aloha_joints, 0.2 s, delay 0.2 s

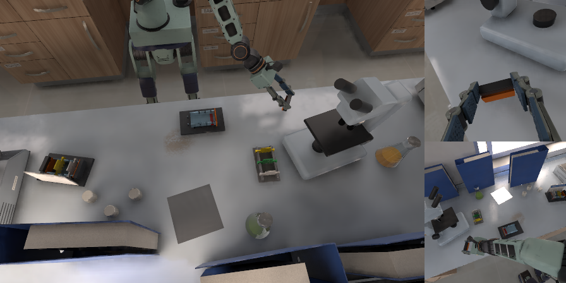R joints -38 41 6 107 138 19 24, 475 513 80, 34 67 -66, 89 -46 0, 57. Torso joints 405. Base. Camera 996 169 831, -44 4 -90, 11 99 -1
[-0.665, 0.711, 0.106, 1.869, 2.412, 0.329, 0.415, 0.41, 0.405, 0.000, 0.000, 0.000]

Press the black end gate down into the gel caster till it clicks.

[-1.085, 0.661, -0.336, 2.009, 2.809, 0.382, 0.476, 0.34, 0.405, 0.000, 0.000, 0.000]
